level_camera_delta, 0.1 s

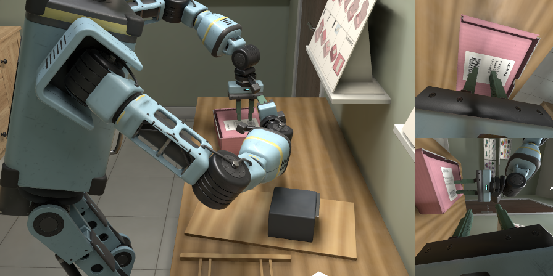R 158 576 1311, -9 0 100, -20 -98 -2, 50. L 116 673 1461, 0 100 0, -100 0 -8, 27. Base. Camera 770, -1 46 89, 100 1 0

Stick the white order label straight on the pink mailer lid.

R499499501500500500500 L505515501500500500500 B500500500
